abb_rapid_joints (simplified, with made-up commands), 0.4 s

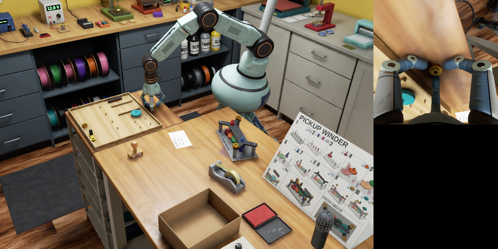R joints 131 60 81 11 47 -140, -425 -445 803, 1 1 -100, 100 3 1, 35, tips 0 -26 132, 22 13 132, -22 13 132. Torso joints 233. Base. Camera 532 -1816 1824, -40 73 -56, 87 49 1
MoveAbsJ [130.8,59.6,81.3,10.6,46.7,-140.3], v10, fine, tool0;
g_MoveTo 35.4;
Set_thumb [0.0,-26.0,132.4];
Set_index [22.1,12.7,132.5];
Set_middle [-22.1,12.9,132.3];
Set_torso [233.4];
Set_base [0.0,0.0,0.0];

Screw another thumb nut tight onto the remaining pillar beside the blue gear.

g_MoveTo 24.5;
Set_thumb [0.0,-21.0,132.4];
Set_index [16.7,9.5,132.6];
Set_middle [-16.6,9.7,132.4];
